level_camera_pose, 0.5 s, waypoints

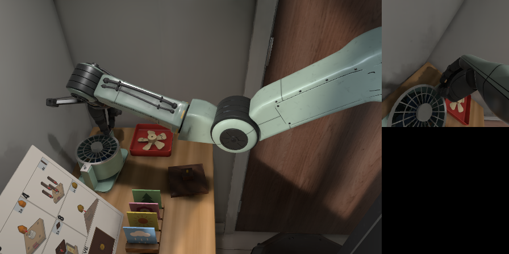R -260 562 660, 0 100 0, -7 0 100, 13, tips 20 39 149, 31 71 150, 8 71 149, -13 52 67. Base. Camera 1426, 0 65 76, 100 0 0
R435641415500600500493500600013t500500500i500500500m500500500r500500500 B500500500

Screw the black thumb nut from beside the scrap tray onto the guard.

R435641415500600500492500600021t501495500i500505500m500505500r500499500
